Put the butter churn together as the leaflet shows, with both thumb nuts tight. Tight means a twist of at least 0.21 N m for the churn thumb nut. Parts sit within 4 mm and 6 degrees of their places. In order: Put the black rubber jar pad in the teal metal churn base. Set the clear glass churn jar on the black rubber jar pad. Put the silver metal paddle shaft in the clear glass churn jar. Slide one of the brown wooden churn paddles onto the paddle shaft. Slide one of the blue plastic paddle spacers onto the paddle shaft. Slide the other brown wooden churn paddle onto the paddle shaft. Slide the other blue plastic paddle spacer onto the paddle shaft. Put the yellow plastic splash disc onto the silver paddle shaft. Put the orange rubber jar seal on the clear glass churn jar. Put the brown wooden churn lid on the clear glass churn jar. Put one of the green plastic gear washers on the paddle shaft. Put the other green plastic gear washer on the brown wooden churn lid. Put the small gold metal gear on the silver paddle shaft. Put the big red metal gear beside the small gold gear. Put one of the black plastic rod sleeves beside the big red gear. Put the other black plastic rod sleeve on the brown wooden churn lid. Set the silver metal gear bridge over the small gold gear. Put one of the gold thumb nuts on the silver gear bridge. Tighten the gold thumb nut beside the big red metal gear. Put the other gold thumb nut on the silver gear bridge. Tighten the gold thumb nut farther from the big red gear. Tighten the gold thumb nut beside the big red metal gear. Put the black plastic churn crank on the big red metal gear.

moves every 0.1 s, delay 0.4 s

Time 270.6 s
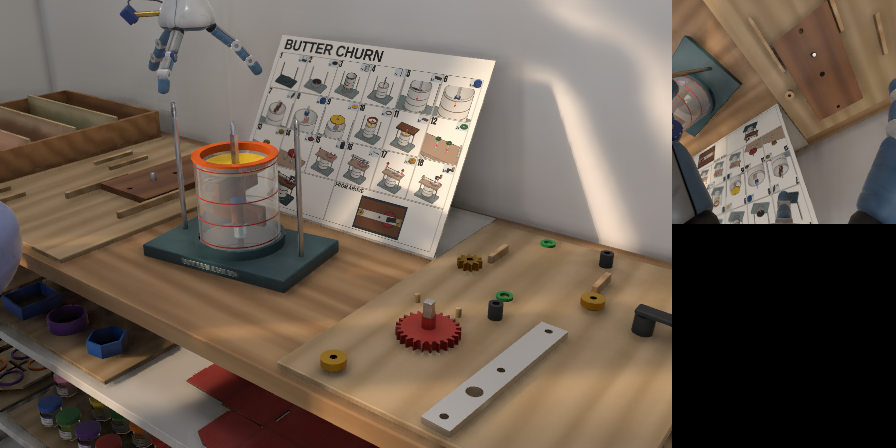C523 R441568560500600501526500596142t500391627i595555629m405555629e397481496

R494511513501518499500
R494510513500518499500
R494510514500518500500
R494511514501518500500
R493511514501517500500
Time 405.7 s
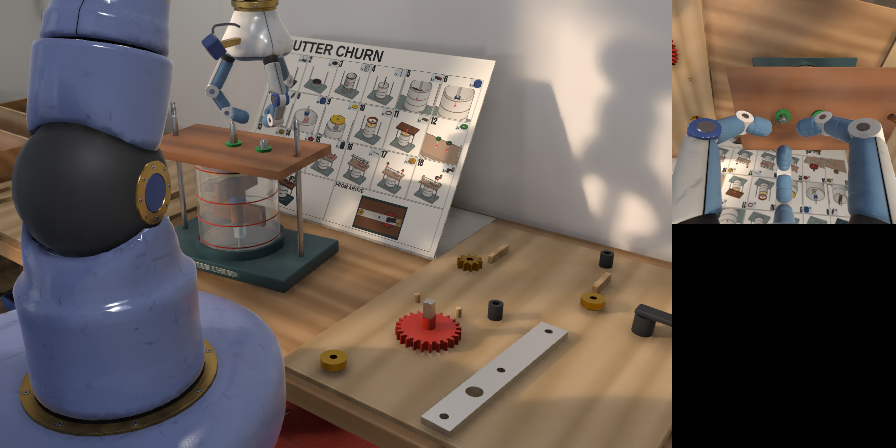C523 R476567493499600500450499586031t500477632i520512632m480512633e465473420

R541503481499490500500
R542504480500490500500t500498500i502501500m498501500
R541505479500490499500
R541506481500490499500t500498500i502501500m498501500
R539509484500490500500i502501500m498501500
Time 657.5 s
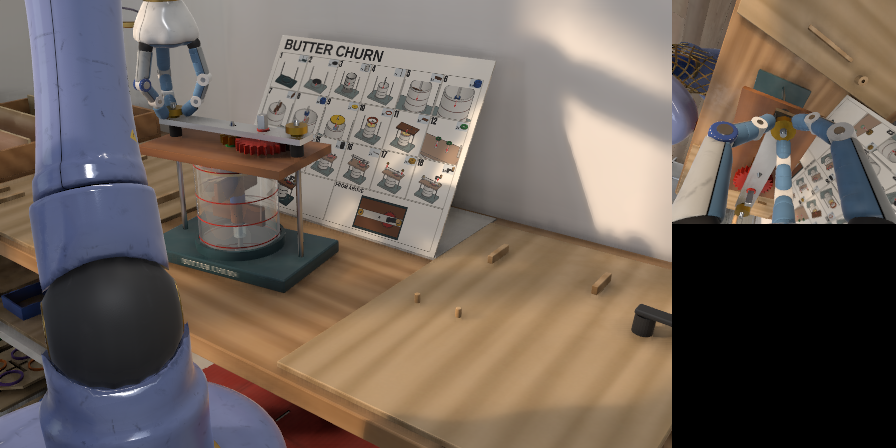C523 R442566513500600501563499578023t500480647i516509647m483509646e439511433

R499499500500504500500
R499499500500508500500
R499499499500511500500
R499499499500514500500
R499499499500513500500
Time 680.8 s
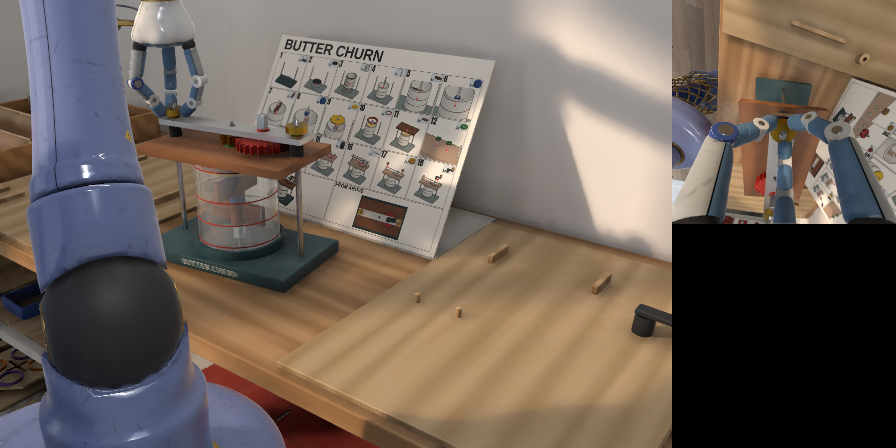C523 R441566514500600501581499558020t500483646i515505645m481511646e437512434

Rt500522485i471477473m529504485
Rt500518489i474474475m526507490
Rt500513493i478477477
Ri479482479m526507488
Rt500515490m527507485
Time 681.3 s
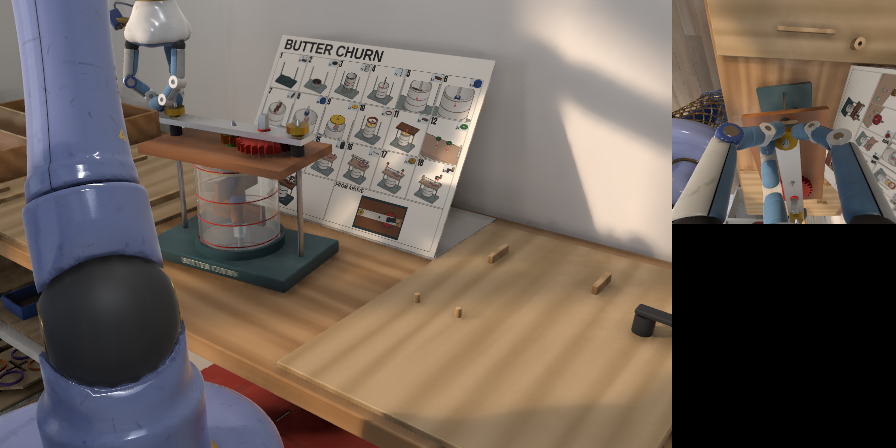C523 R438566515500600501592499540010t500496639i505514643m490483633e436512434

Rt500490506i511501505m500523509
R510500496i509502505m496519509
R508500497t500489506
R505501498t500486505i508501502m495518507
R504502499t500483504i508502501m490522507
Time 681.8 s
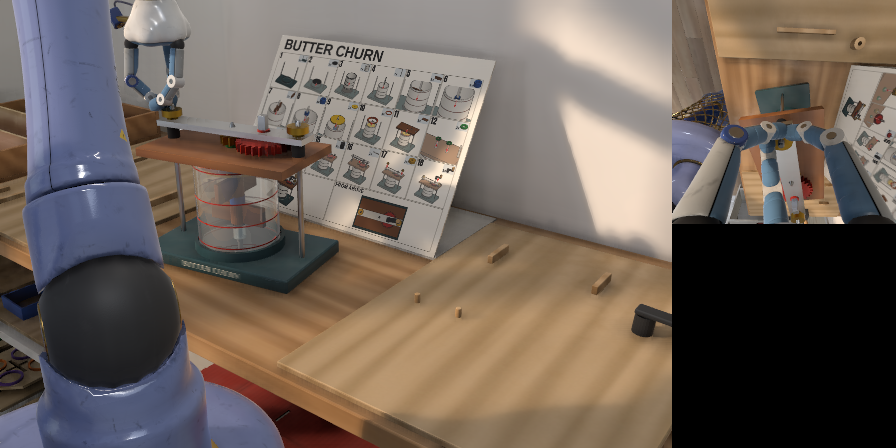C523 R438565515499600502592500539004t500496641i502507641m490484637e436512434

R503501499t500487504i504500501m494527508
R503499500t500491501i507503501m488530508
R505497500t500499499i504502500m488530507
R507496500t500495499i508504500m483532505
R505496500t500494500i508505500m484527502
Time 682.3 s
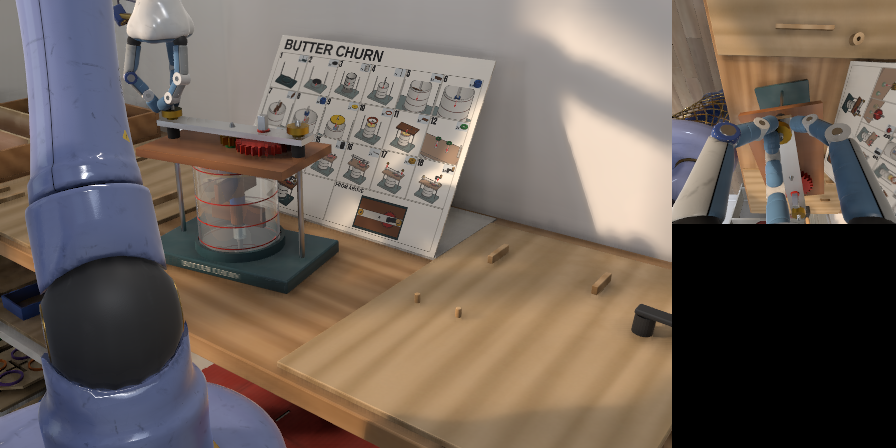C523 R439564514500600501593500538016t500484646i514509646m488490640e436512434

R501495499t500494500m492505500
R501495499m501492499
R501498499m506487499
hold
hold
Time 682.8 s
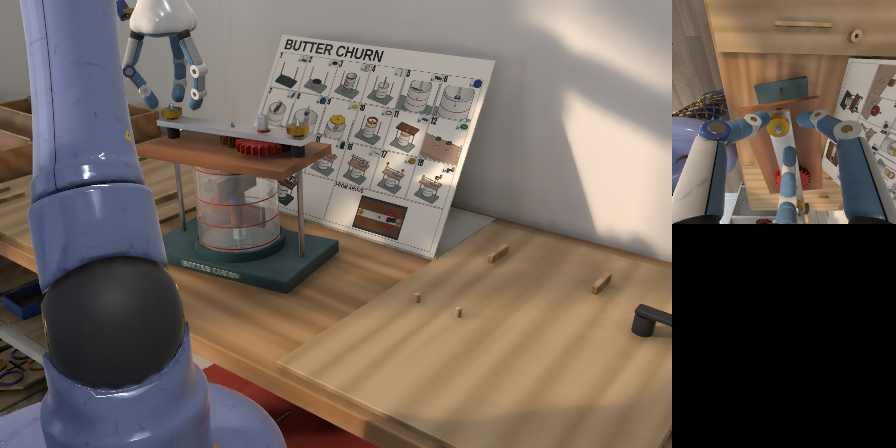C523 R441562514500600501593499538049t500472647i524514647m469528648e437512434

Rm502498500
R501499499
R505497498
R509495496
R513493493
R516493490500497500500
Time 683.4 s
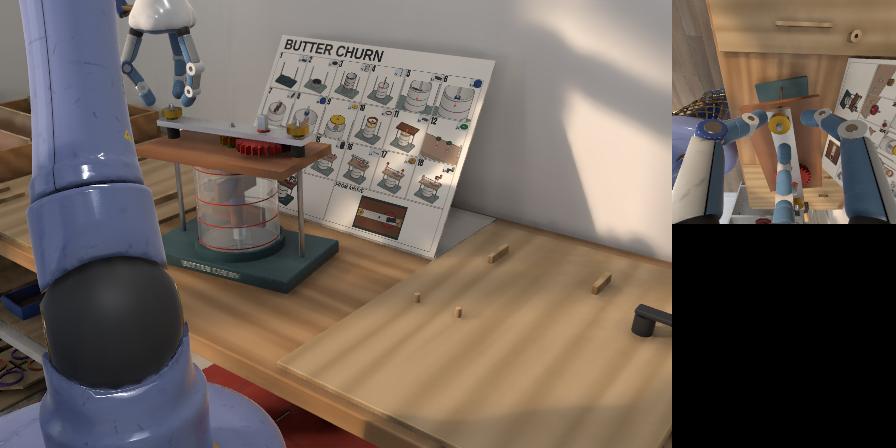C523 R441561514500600501592499538045t500470647i526515647m473516647e437512434

R520495488500492500500
R523497487500488500500t500501500i499499500
R524498487500486500500
R524499487499485500500
R524500486499485500500
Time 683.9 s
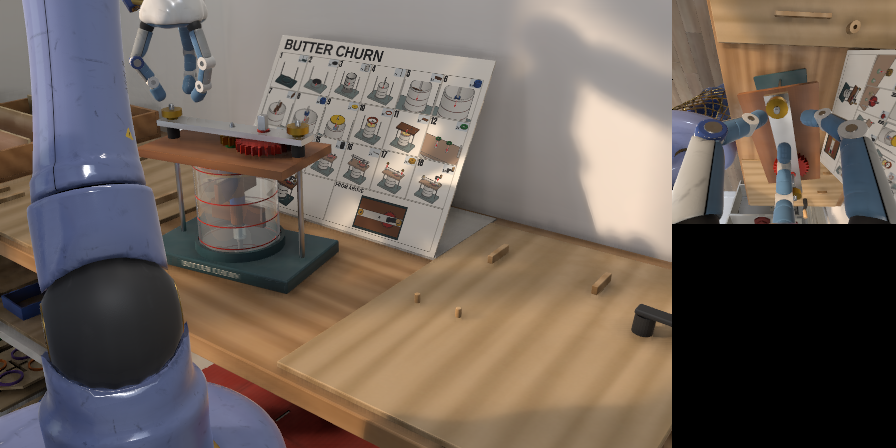C523 R446559511500600501592499540044t500470647i526515647m474515647e439509431

R524500486500486500500m501499500e506492488
R524499486500486500500
R523500486500486499500
R524500486500486499500
R524499486499486500500t500501500i499500500
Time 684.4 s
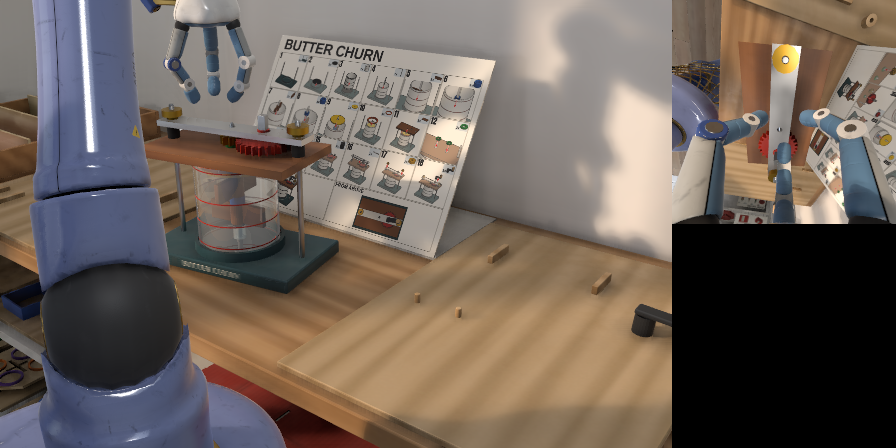C523 R458558504500600501580500560043t500471647i525514647m474515647e445504424

R525499486499486500500
R524500486500486500500
R523501487500486500500
R521502489500488499500
R517505491
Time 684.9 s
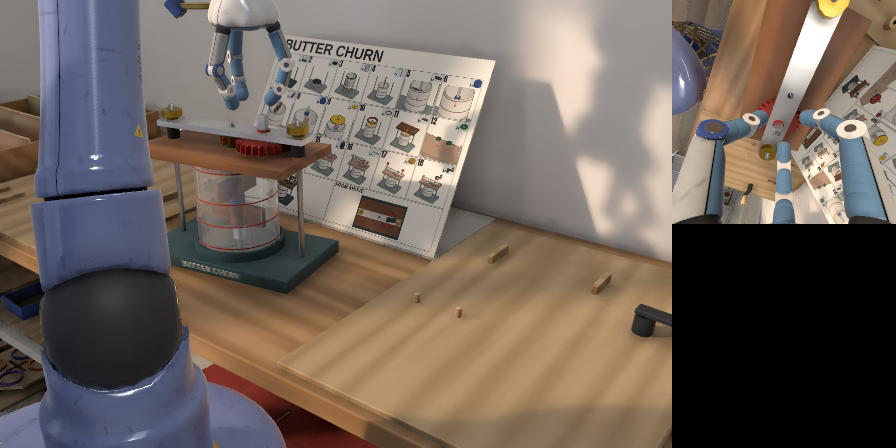C523 R471558495500600501561499579042t500471647i525514647m475514647e449500418

R513507492500498500500
R509506495
R506504497
hold
hold
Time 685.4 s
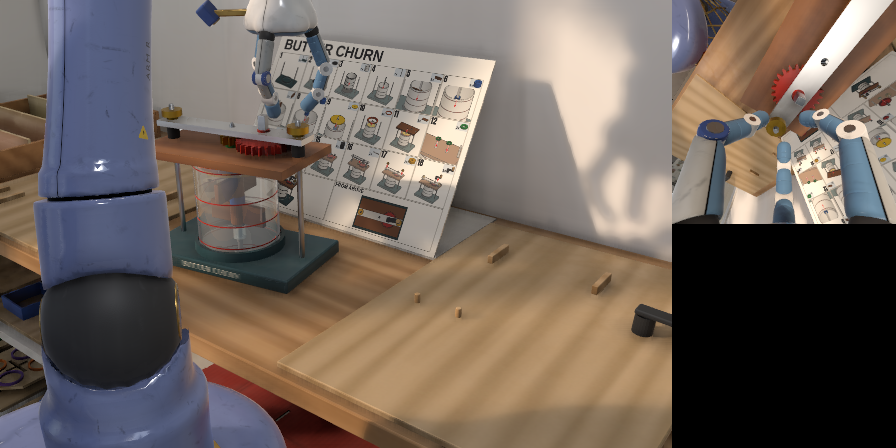C523 R484559488500600501540499592041t500472647i524514647m475514647e453498414

R500500500
hold
R500501500
R502503500
R503506500
R502507500
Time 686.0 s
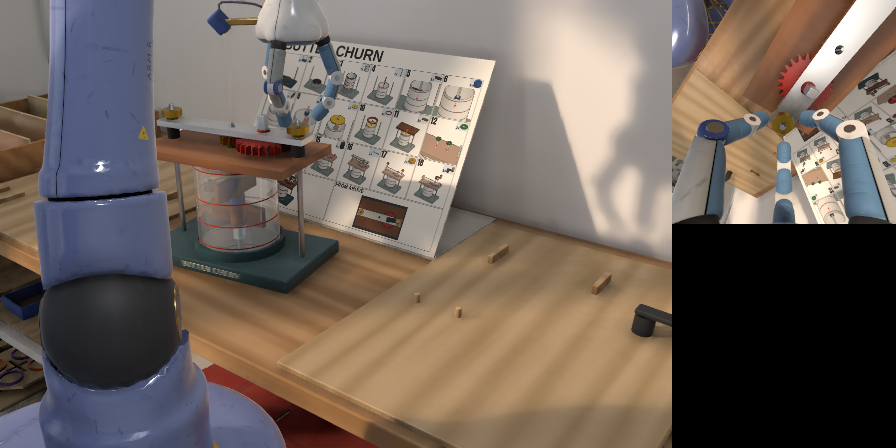C523 R487561486499600501540499592041t500472647i524514647m475514647e454498413

R500507500
R500507500
R500505500
R500502500
hold
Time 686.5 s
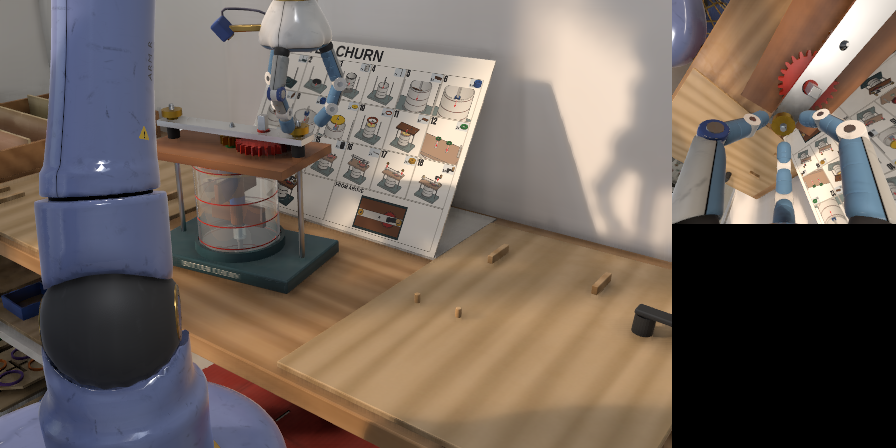C523 R488563486499600501540500592041t500472647i524514647m475514647e454498413

hold
Rt500505500i496497500m504498500
R500500499m505497500
Rt500505500i495497500
Rt500505500i495497500m505497500
Rt500505500i495497500m505497500
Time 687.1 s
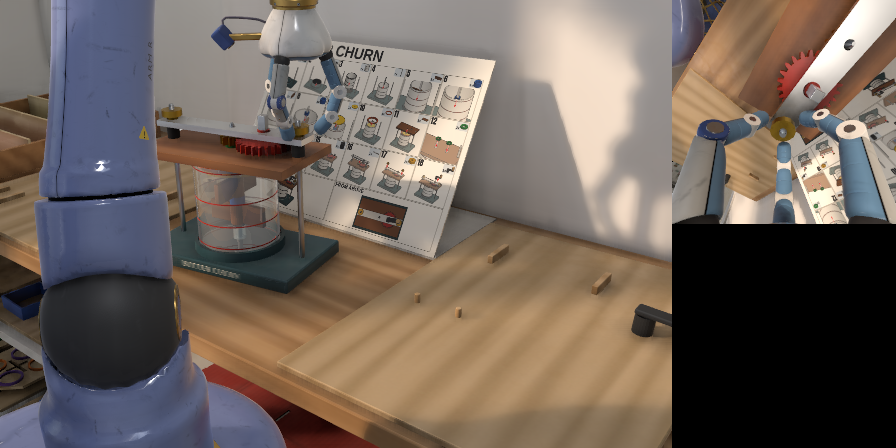C523 R488566486499600501540499592040t500472647i524514647m475514647e454498413

Rt500501500i495497500m505497500
Rt500501499i499499499m501499499
Rt500507497i491495496m509495496
Rt500516493i482490489m518490489
Rt500522489i474486483m525486483
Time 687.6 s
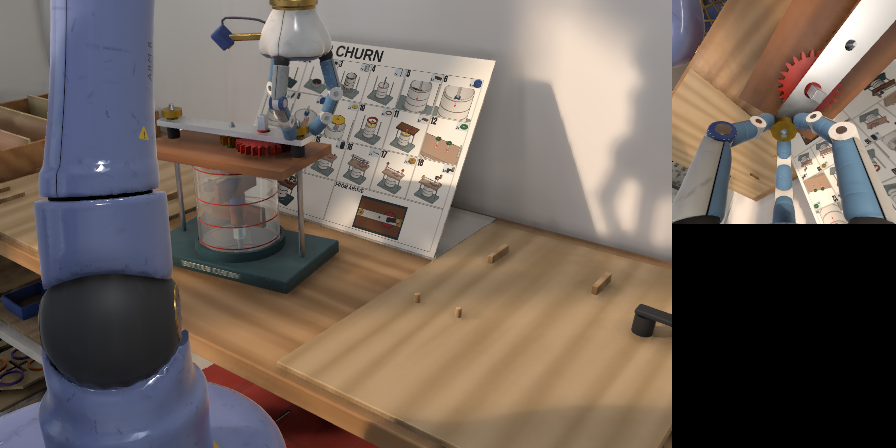C523 R488566486499600501540499592026t500479647i518510647m482511647e454498413

Rm524486484
hold
Rt500519490m523487485
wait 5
R500499501500504500500
R500499501500508500500
R500499500500512500500
R500499500500514500500
R500499500500514499500
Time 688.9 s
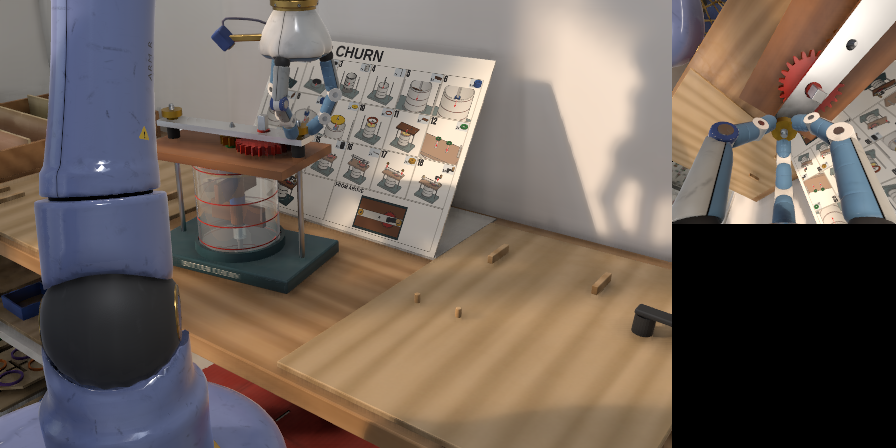C523 R488566486499600501540500592019t500482646i515509646m485508645e454498413

R500499500500514499500t500514494i481493490m516489491
R500499500500512500500i480495490m514488491
R500499500500509500500t500513494i480496490m514486491
R500499500500505500500t500515492i477496488m516484489
Rt500517491i474495486m518482487
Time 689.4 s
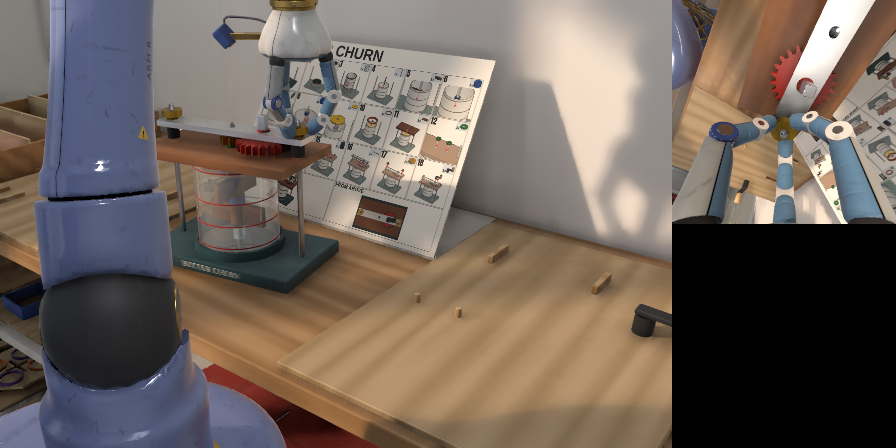C523 R487566486500600501558500582019t500482646i516506646m486511645e453498413

R501499500500501500500t500519490i472494484m520480484
Ri472495484
R501499500500501500500m520479484
R501499500500504500500i472496484
R501499500500508500500
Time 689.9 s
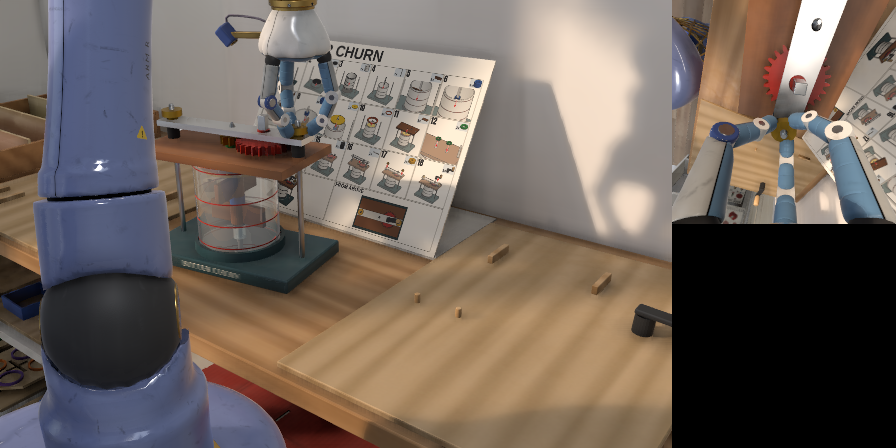C523 R487566486500600501568500573018t500483646i516505645m486512646e453498414

R501499500500512500500i471497484m519478484
R501499499500514500500
R501499499500515500500
R501498499500514500500i471499484m519477484
R501499499500512500500
R501499499500510500500e496501501
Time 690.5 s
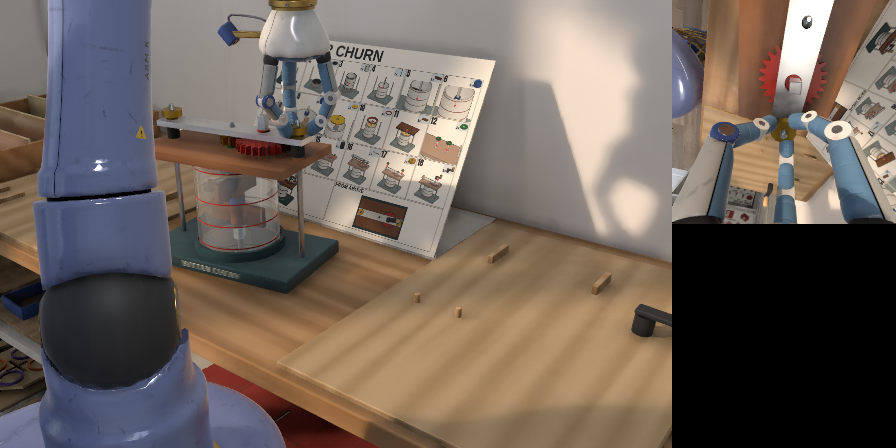C523 R487566486500600500576500565018t500483646i516505645m486512646e453498414

R501498499500507500500t501518490i470500484m518476484
hold
R501499499
hold
hold
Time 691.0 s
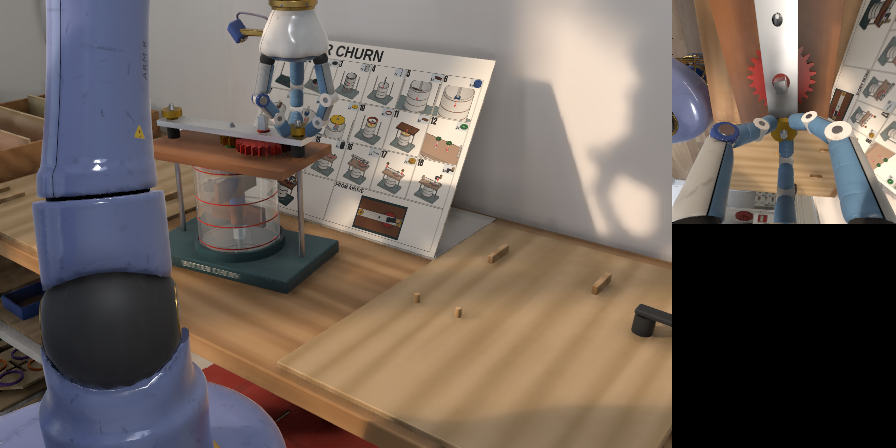C523 R487566487500600501588500547018t500483646i516505645m486512646e452498414

R501499499500504500500t501518490i470500484m518476484
R501499499500508500500
R501499499500512500500
R501499499500514500500i471500485
R501499498500515500500
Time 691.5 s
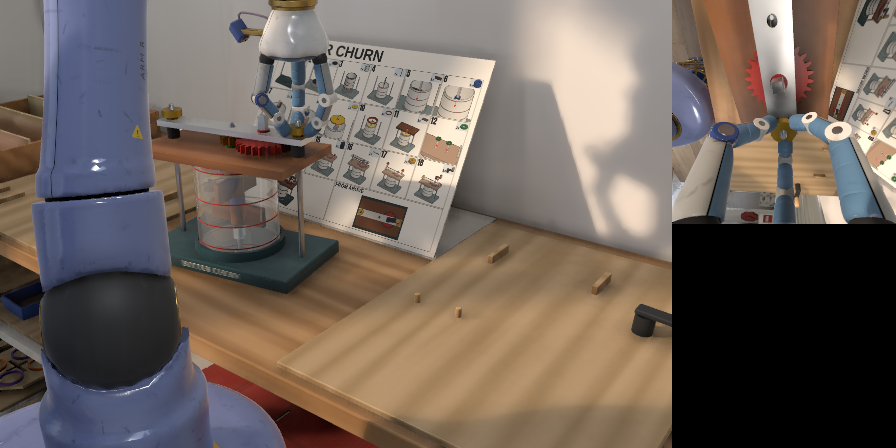C523 R487566487500600501589500545018t500483646i515506645m485511646e452499415

R501499498500515500500
R501499498500513500500
R501499498500510500500
R501499498500506500500
hold
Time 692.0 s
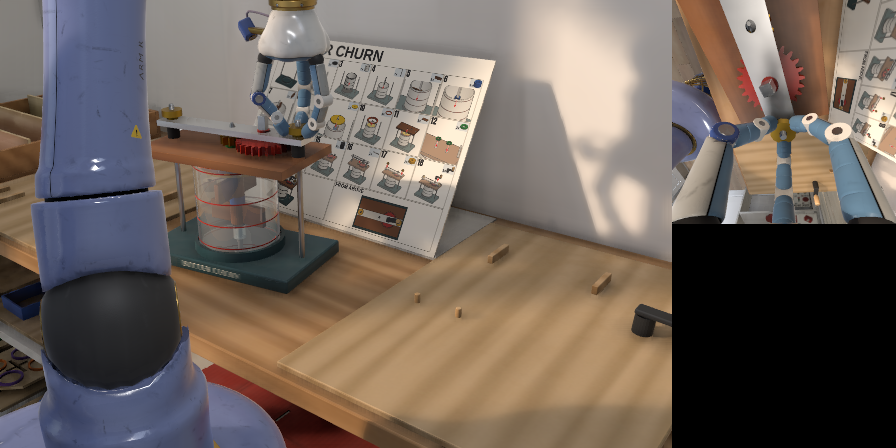C523 R487566487500600501597500526018t500483645i514508645m483509646e451499415

hold
R501499498500505500500
R501498498500509500500
R501498498500511500500
R501498498500513500500
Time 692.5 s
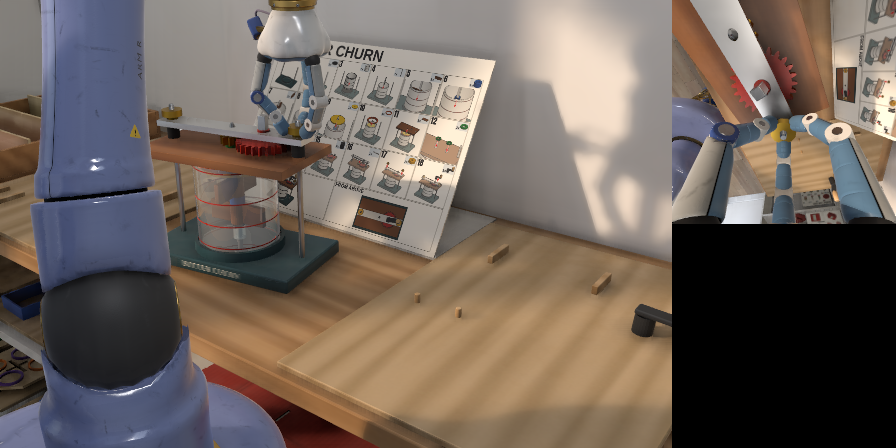C523 R487566487501600501599499512018t500483645i514507646m483509646e451499415

R500498498500512500500i472500485m521478483
R500498498500510501500
R500498498500506501500
R500498498500503500500
hold
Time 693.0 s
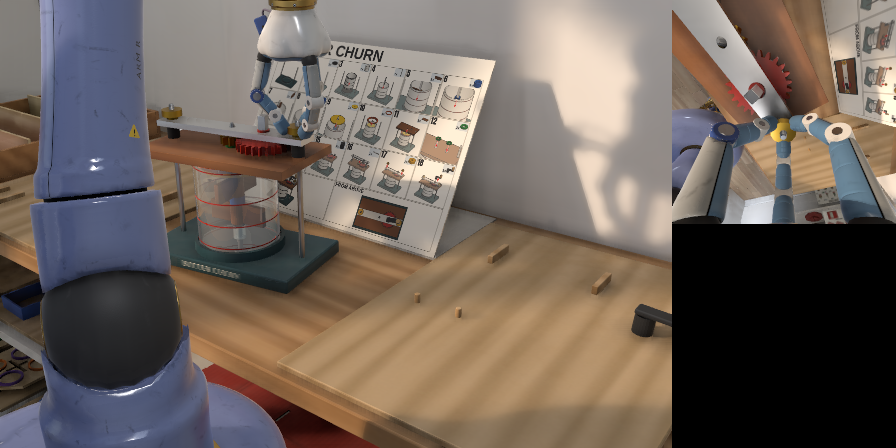C523 R487566487501600501600499498018t500483645i514508646m483509646e450499415

hold
R500498498500505500500
R500498498500509500500
R500498498500511500500
R500498498500512500500
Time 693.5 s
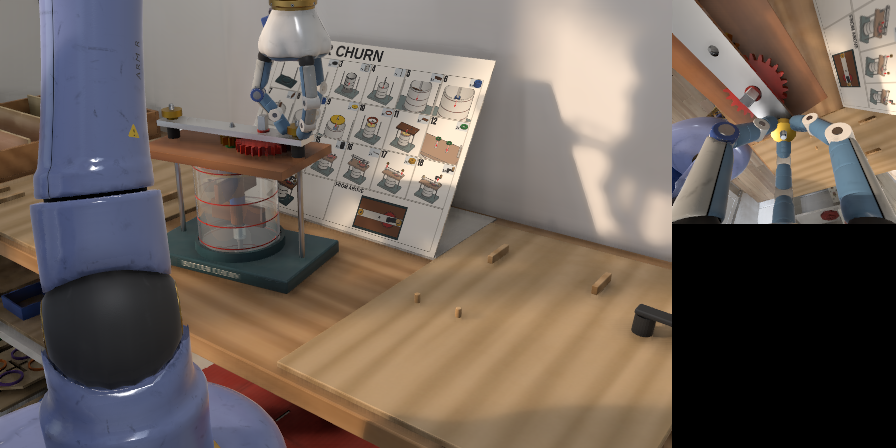C523 R487566487501600501599499490019t500483645i514508646m483509646e450499415

R500499498500513501500
R500499498500514501500
R500498498500512500500
R500499498500510500500
hold
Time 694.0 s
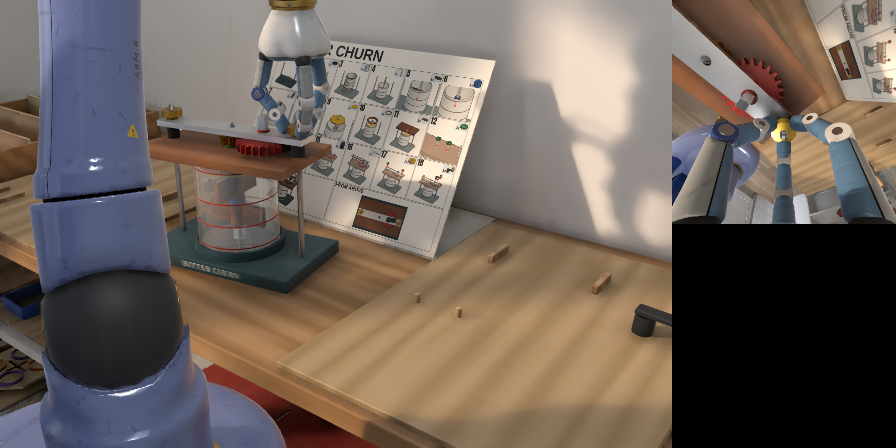C523 R487566488501600501597499476019t500483645i514508646m483509646e450499415

R500499498499503500500
hold
hold
Rt500513494i479497489m519486488
Rt500504498i493499497m506494497
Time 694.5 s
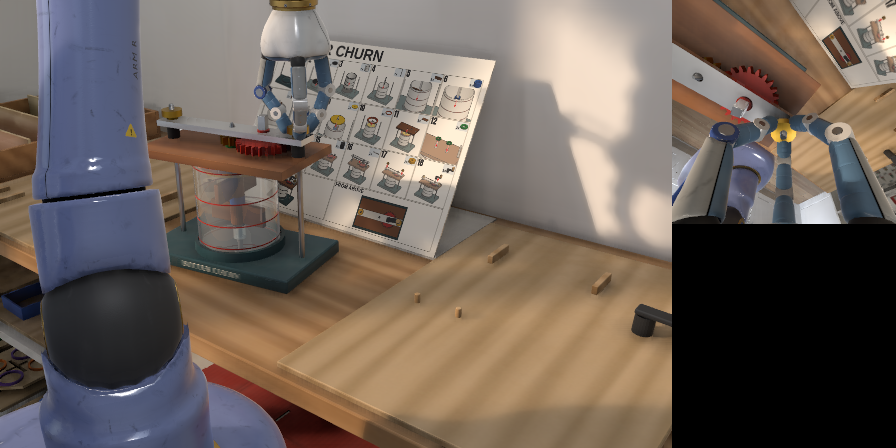C523 R487566488501600501592500460019t500483645i514507646m483510646e449499416

Rt500499500i500501500m499500500
Rt500499500i500502500m498500500
Rt500499500i500502500m498500500
hold
R500499499t500499499i500502499m498500500
R499497500500501500500t500499499i499503499
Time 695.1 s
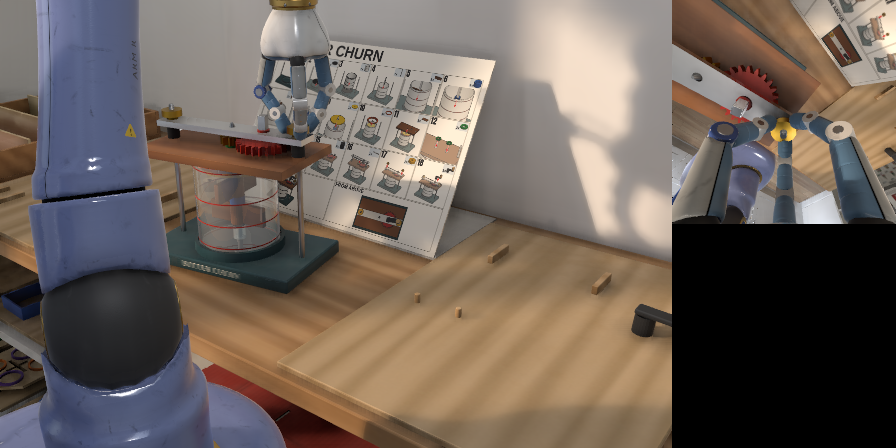C523 R487566488501600500591499459022t500481646i517506646m483511647e449499416

R499496500500502500500t500499499i499503499
R500497500
hold
Ri498500499
hold
R500499500t500499501i500500499m499501500
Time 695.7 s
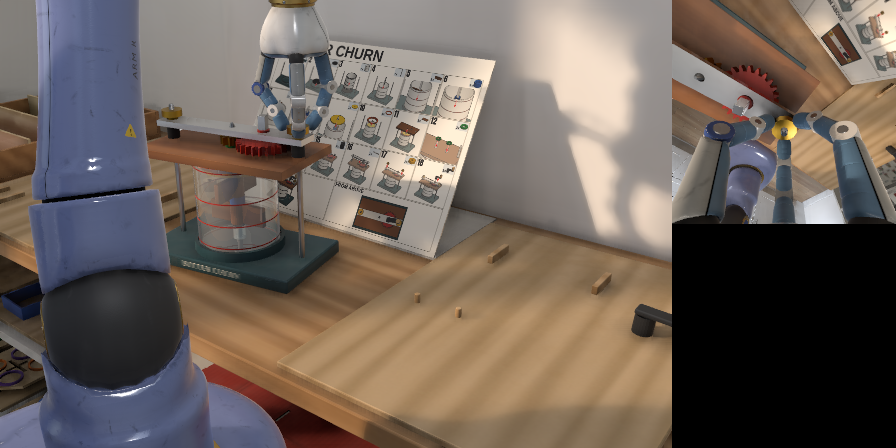C523 R487565487501600500590499457027t500479645i519510646m481511647e449499416

R500495500500502500500
R500491499500504500500t500498501i503501500m498501500
R502490499500504500500t500497500i504502501m498501500
R504489498500503500500t500496500i504502501m498501500
R509490496500503500500t500496500i503502501m498501500
R515492493500503500500t500497501i503502501m497501500e501500501
R523496490500502500500m498501500
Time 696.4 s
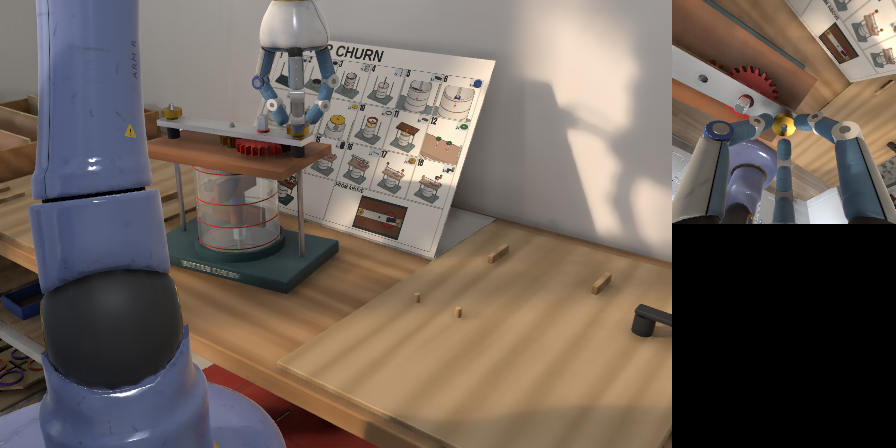C523 R487563487501600500589499454029t500478646i519511645m479512647e449499416

R529500487500502500500t500498500i502501500m498501500
R536501483500503500500
R539502482500503500500t500498500i502501500m498501500
R540504482500503500500
R540506483500503500500
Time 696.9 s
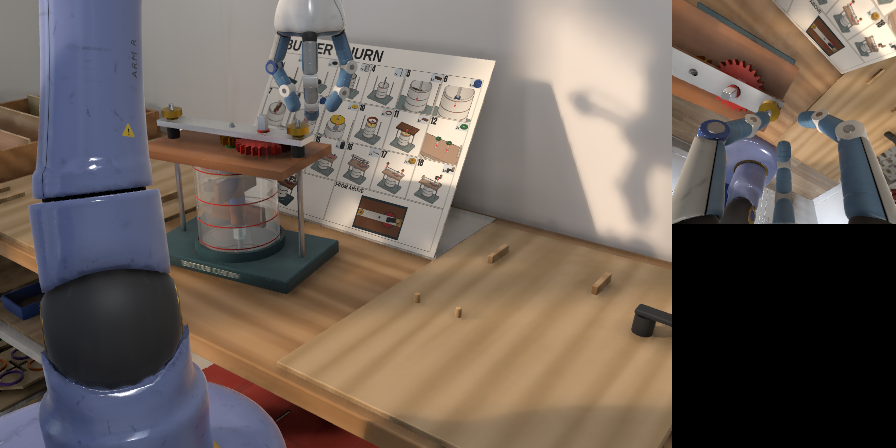C523 R493558484501600500586499450039t500473647i524514646m476514647e450499416

R540510483500503499500t500499500
R539515483500503499500
R538517483
R538518483500502499500
R538519483500503499500
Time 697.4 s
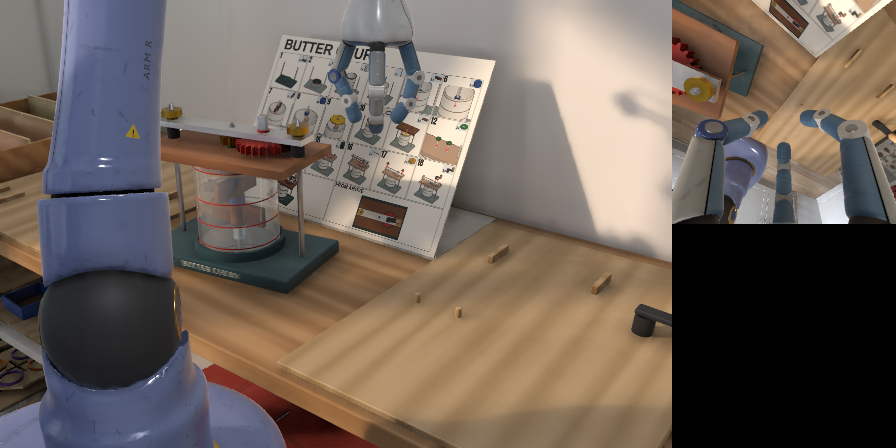C523 R512560476500600500584500445043t500471647i525515646m474515647e457500417

R537520484500503500500
R538520484500503499500e520513514
R538519485500502499500e521514513
R538518485500502499500e525514511
R538519484500503499500e527514509
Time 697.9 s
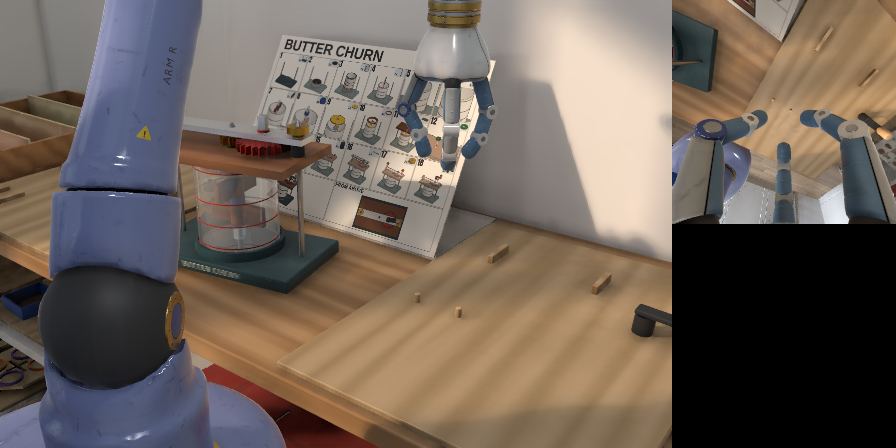C523 R533569466500600500581500441044t500470647i526515646m474515647e466503422

R538519484500503499500e528516507
R538519485501502499500e530518505
R538519484501502499500
R537519483500503499500
R535519484500503500500
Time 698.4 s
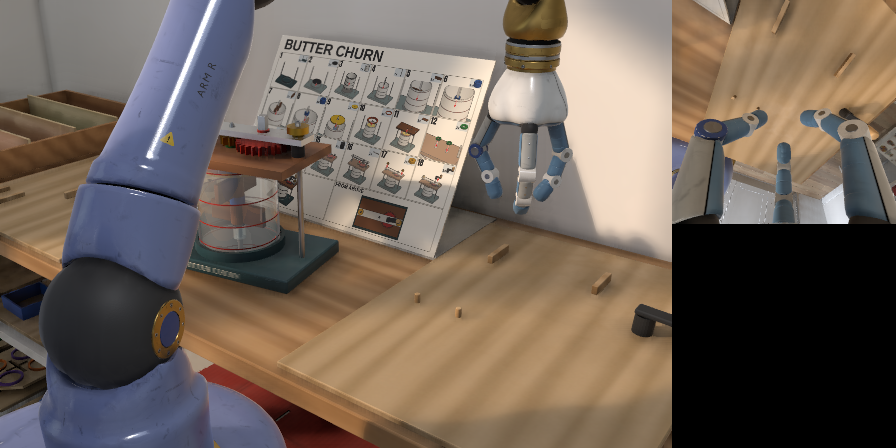C523 R555580456500600500578500437044t500470647i526515646m474515647e480511429

R533520485
R528521486501501499500
R522521488
R516519490500501499500
R512517491
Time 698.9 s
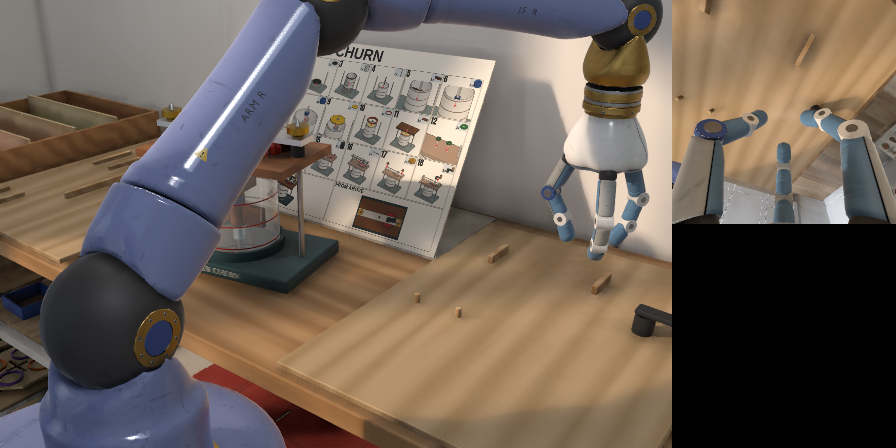C523 R573590448500600500575500434044t500470647i526515646m474515647e498522430

R509513493
R506508495
R503504498
hold
hold
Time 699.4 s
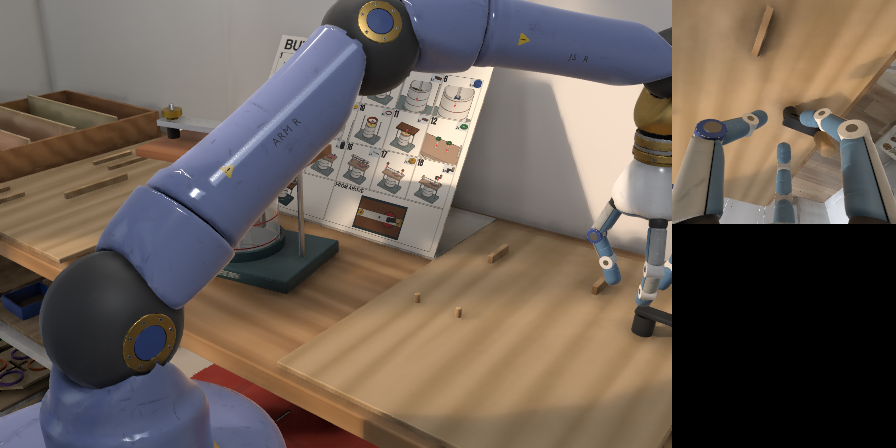C523 R587602440500600500574500432044t500470647i526515646m474515647e508531428

hold
R499503499500498500500t500501500i499500500m501500500
R499507498500497500500t500502500i498499500m502499500
R499509498500496500500t500505499i494497498m506496498
R500510499500496500500t500502500i499499500m502499500
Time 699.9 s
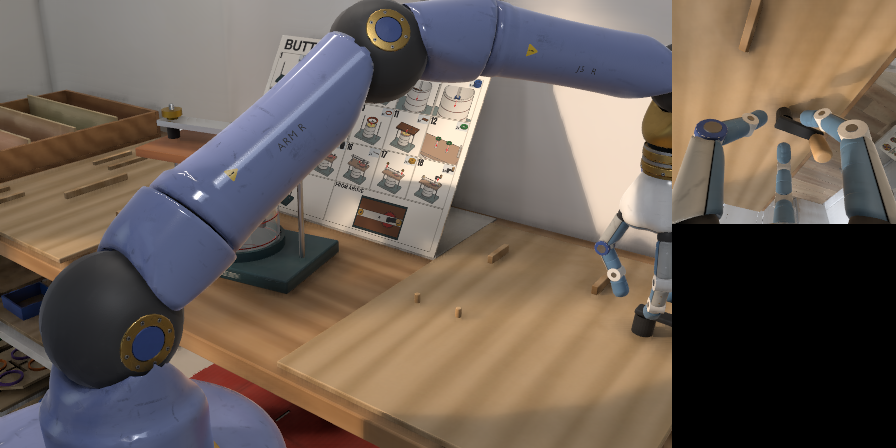C523 R588604439501600500573500432044t500470647i526515646m474515647e509532427

R500510499t500503499i496498499m504497499
R500510499t500507498i491495497m509495497
R500508500t500501500i499499500m502499500
R500506500t500505499i494496498m506497498
Rt500496501i505503502m495503502
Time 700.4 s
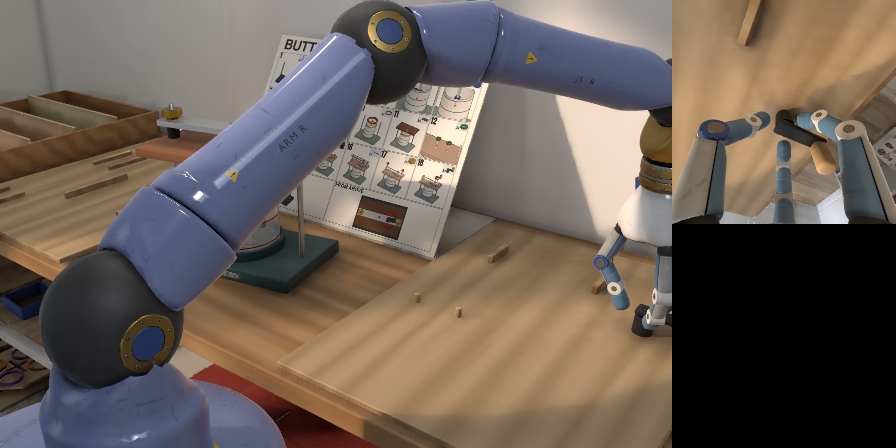C523 R588609438501600500577500437036t500473646i522513646m478513646e509532427

R500501500t500497501
Ri505503502
hold
Rt500502500i499499500m501500500
R500499500503499503500i497498499m503498499
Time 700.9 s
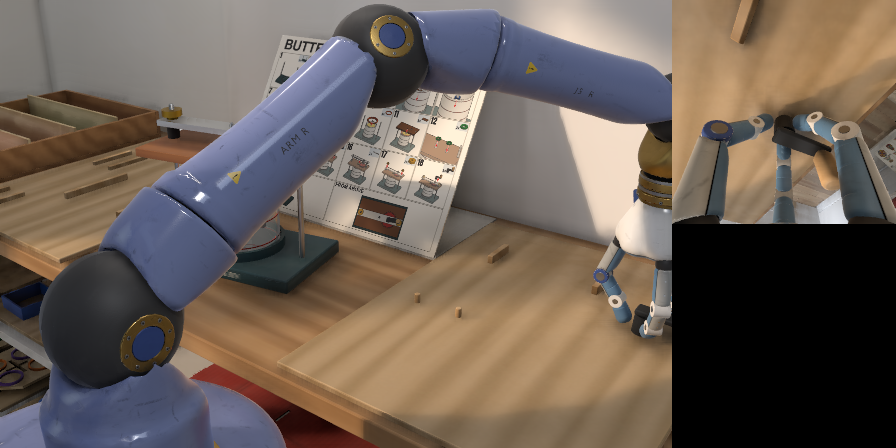C523 R588612438501600500577500437028t500477645i519511645m481511645e510533428

R500499500505499506500t500505498i493496497m508496497
Rt500503500i497498500m503498500
R501500500t500503501i498499501m502499501
Rm497502502
Rt500504501i498499501
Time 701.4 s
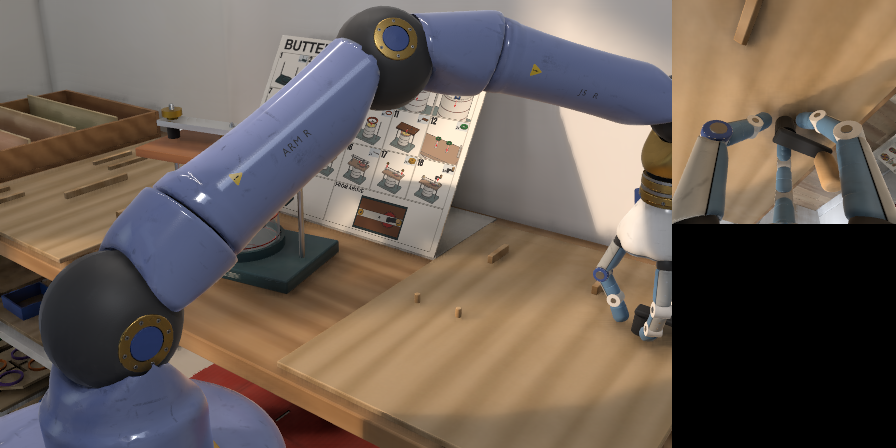C523 R588612438498600503578503437031t500476646i520512646m480512646e511534427

Rt500505500i497498500
Rt500506500i496498500
Rt500501500i499500500m501499500
Rt500504498i495497498m505497498
Rt500507496i491494495m510494496
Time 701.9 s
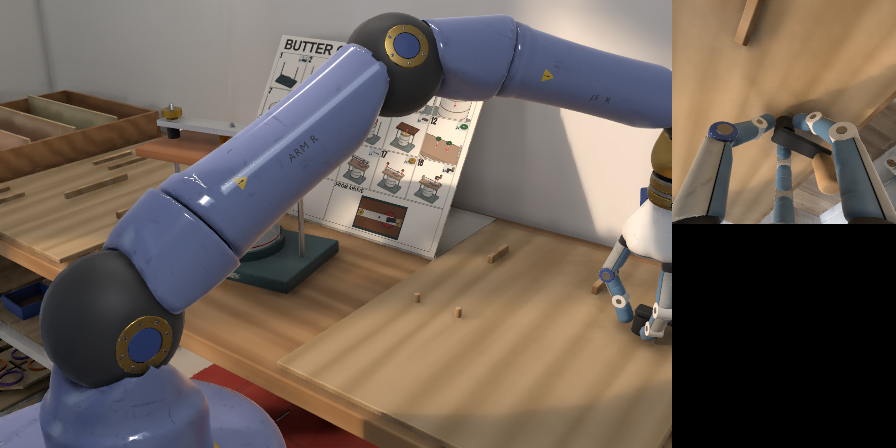C523 R588612438496600505578506437025t500481647i517510647m481511647e513535425

Rt500510495i488492493m512493494
Rt500508496i491494495m508495496
Rt500507497
Rm507496497
hold
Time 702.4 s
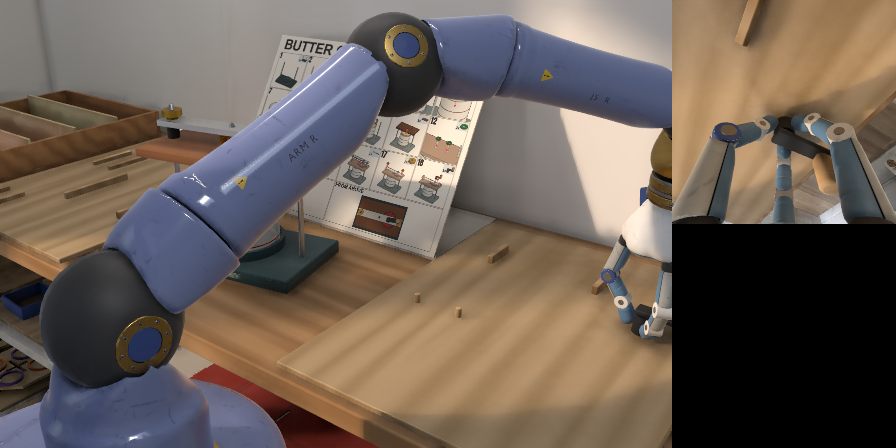C523 R588612438496600505578506437019t500484646i515509646m483510646e513535425

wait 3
R499496500
R499493500499500499500
R499491500498500498500
R499490500498500498500
R499489500498500498500i492493496
R499489500498500498500
R499491500499500498500
R499494500499500498500
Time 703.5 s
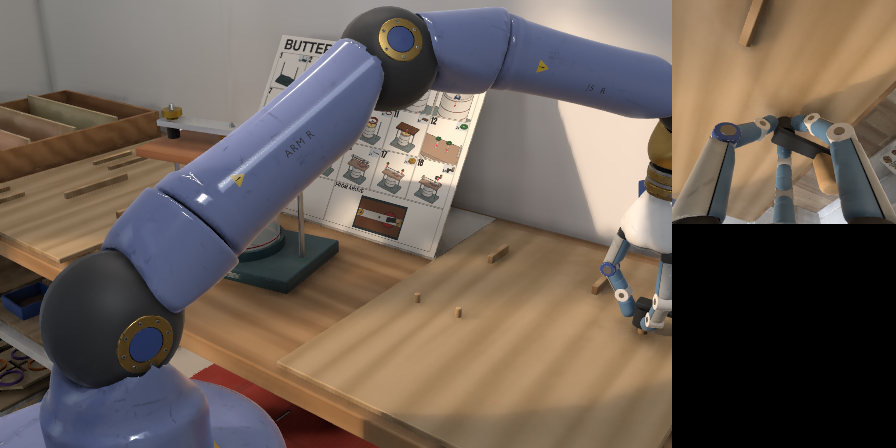C523 R588609438497600503578504437020t500484646i515509646m483510646e512534426

hold
hold
R500499500
hold
hold
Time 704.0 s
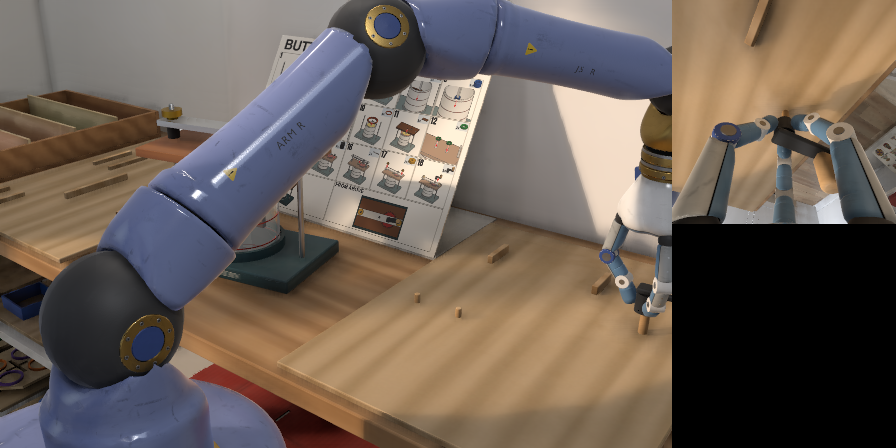C523 R588605438501600500578500437020t500483646i516509646m484510646e509531427

hold
R498495501
R495491503
R492486504i492493495m506495497
R490483504e490492503
R487481505e488490504
R484479508500499500500
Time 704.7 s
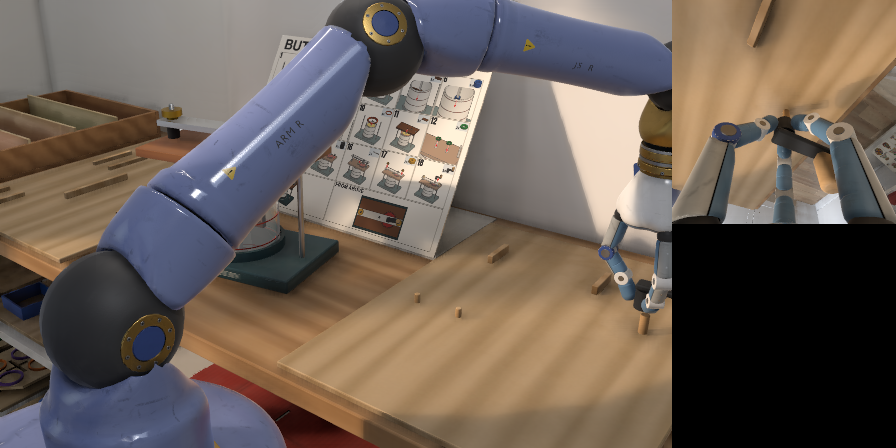C523 R587604439501600500578499437020t500483646i516509646m484510646e508530427

R478479510500498501500
R472478512500497501500
R469479514500497500500
R467479515499497500500t500509496i490492495m508494496
R467479515499497501500t500510495i489492494m510493495
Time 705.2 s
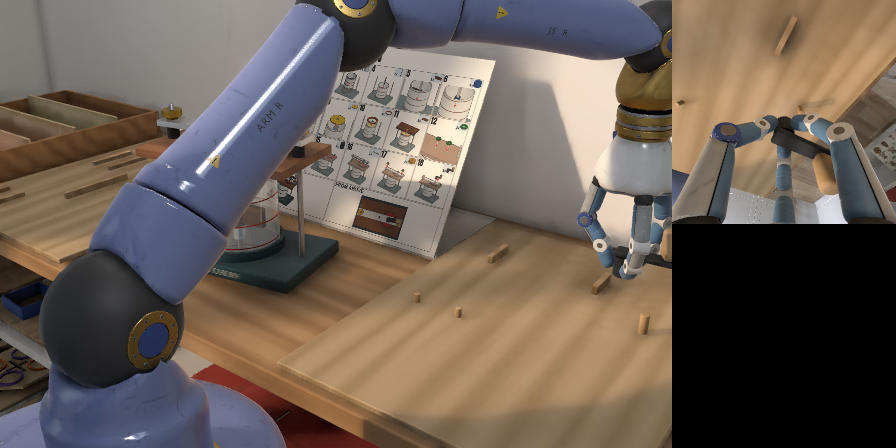C523 R580594442501600501578499438020t500483647i515509646m483510646e502524428

R468479515500497501500t500511495i488491493
R468479515500497501500
R467479515500497501500
R467479515499497500500
R467479514499497500500
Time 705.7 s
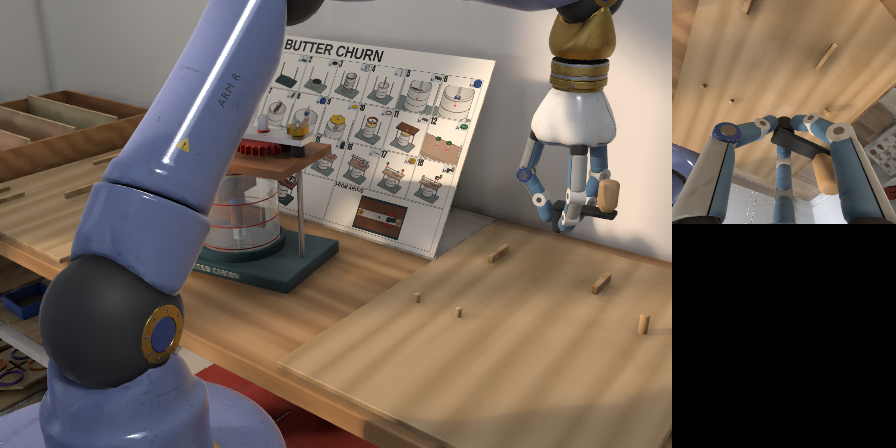C523 R565583450501600500582499442019t500483646i515509646m483510646e487514428

R467479515500496501500e478490494
R467479515500496501500
R467479516500497501500
R468479515500497501500
R468480515500497501500
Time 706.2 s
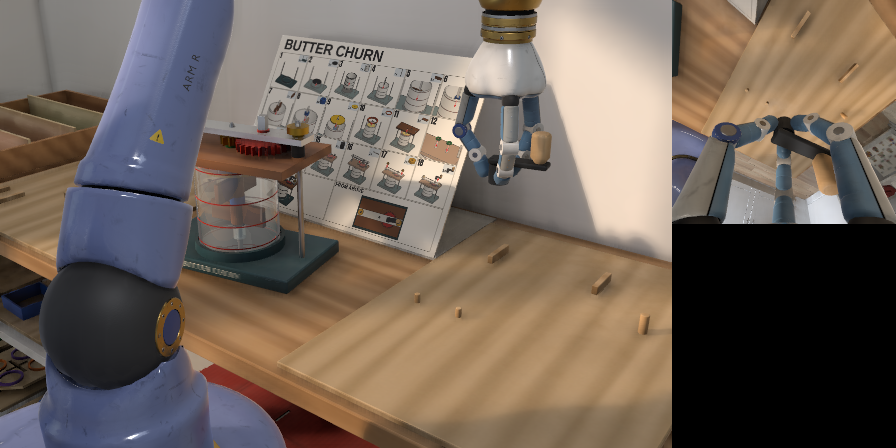C523 R545571459501600500585499448019t500484646i515509646m483509646e474506424

R467481515500497500500
R466483516500497500500t501509496i491492495m508494496
R465486517500497501500t500508497i493493496m505496498
R464490517500498501500
R464492516500498501500
